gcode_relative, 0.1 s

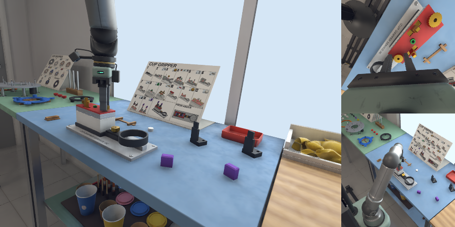R 462 222 107, 0 0 -100, 71 71 0, 33. Base. Camera 114 -286 246, 79 56 -25, 59 -80 8

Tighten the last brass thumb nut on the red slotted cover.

G91 G1 X-0.3 Y0.1 Z-0.4 A0.1 B-0.1 C-10.9 S3.7
